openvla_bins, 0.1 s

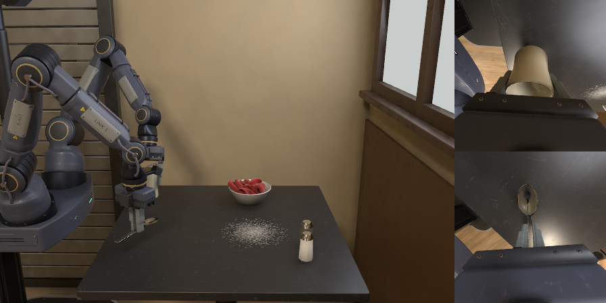R -253 212 1265, 1 96 29, 85 15 -51, 9. L -274 103 1513, -2 100 -9, 100 1 -6, 76. Camera 1365, -1 -96 -29

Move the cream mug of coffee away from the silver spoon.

126 123 146 128 125 127 0 137 126 136 128 128 128 153
